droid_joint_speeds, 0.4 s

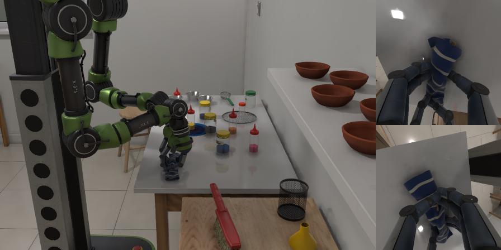R joints -34 -6 109 -13 -93 -140, 333 -40 30, -42 1 -91, -90 16 41, 0, tips 0 -4 144, 12 6 145, -12 5 146. L joints -33 -22 119 -16 -63 -136, 341 54 18, -5 -18 -98, 100 7 -7, 24, tips 0 21 144, 12 -21 146, -12 -21 146. Torso joints 618. Base. Camera 507 -1347 728, -7 93 -37, 100 7 -1

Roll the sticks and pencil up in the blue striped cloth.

[-0.04, 0.04, -0.04, -0.01, -0.01, 0.04, 1.00, 0.000, 0.000, 0.000, 0.000, 0.000, 0.000, 0.000, 0.000, 0.000, 0.00, 0.00, 0.00, 0.00, 0.00, 0.00, 0.81, 0.000, 0.000, 0.000, 0.000, 0.000, 0.000, 0.000, 0.000, 0.000, 0.000, 0.000, 0.000, 0.000]
